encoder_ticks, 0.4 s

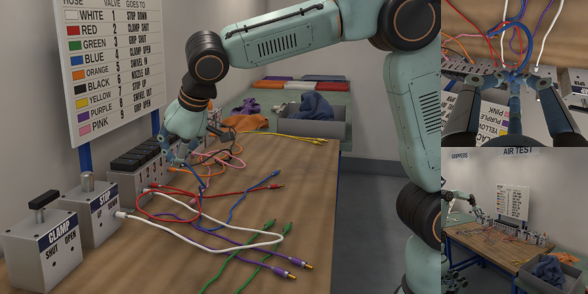R joints -18 -2 95 -30 59 -28, 508 50 176, 40 -26 -88, 54 84 0, 5, tips 0 -18 144, 5 5 145, -5 4 145. Torso joints 73. Base. Camera 175 803 461, 28 -91 -30, -96 -29 -1
1844,2023,3131,1709,2716,1728,5,0,-18,144,5,5,145,-5,4,145,73,0,0,2048

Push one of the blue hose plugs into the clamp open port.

1773,2094,3098,1745,2626,1565,31,0,9,129,-26,-15,114,27,-16,113,73,0,0,2048
